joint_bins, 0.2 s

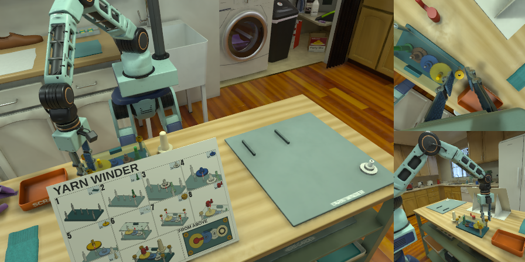R joints 42 43 17 87 -14 52 -79, 511 -286 88, 0 0 -100, 85 -53 0, 35. Torso joints 380. Base. Camera 1272 -154 740, -75 25 -61, 36 93 -6

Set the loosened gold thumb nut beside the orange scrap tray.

114 127 108 126 145 128 200 65 128 128 128 128
